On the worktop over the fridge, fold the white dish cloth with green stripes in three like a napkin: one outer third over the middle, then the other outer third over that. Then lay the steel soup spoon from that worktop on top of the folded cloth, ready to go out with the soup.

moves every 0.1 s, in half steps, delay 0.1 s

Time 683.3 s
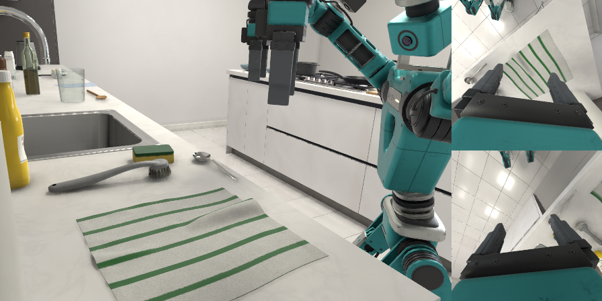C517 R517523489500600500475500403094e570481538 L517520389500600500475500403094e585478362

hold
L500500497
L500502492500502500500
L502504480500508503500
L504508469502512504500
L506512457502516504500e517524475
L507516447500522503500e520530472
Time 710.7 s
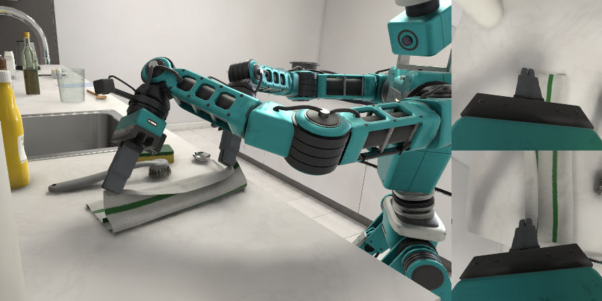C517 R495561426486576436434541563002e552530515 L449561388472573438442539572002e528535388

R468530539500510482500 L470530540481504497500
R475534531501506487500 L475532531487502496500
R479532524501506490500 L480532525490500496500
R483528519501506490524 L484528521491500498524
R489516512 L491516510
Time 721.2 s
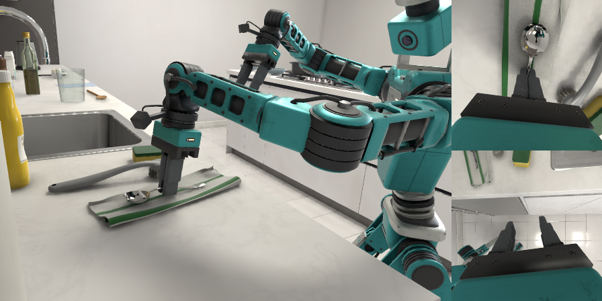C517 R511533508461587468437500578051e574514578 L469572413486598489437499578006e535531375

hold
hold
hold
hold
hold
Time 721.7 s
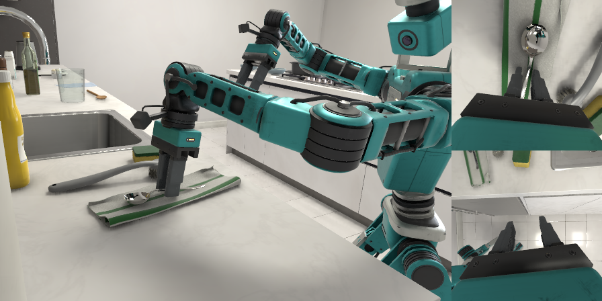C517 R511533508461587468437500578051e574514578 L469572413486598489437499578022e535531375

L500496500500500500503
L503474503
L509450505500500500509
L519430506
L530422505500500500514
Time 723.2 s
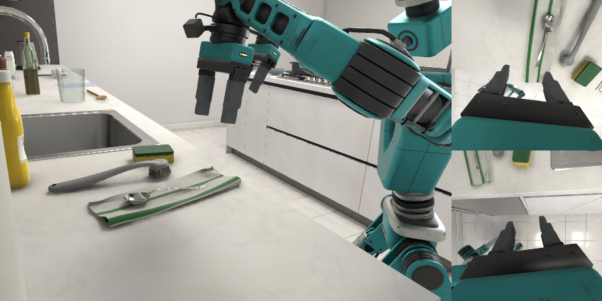C517 R511533508461587468437500578051e574514578 L491535414486599489437500578069e543510369

hold
hold
hold
hold
hold
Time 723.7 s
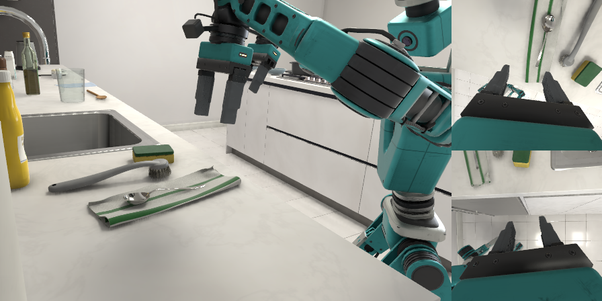C517 R511533508461587468437500578051e574514578 L491535414487599489437500578069e543510369

hold
hold
hold
hold
hold
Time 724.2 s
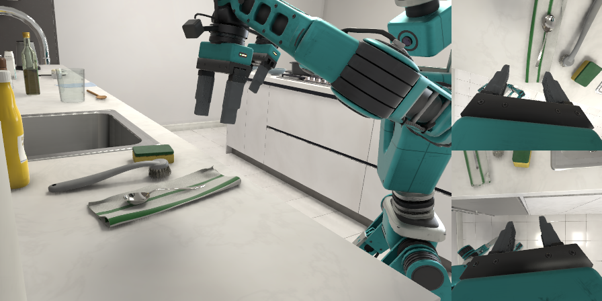C517 R511533508461587468437500578051e574514578 L491535414487599489437500578069e543510369

done
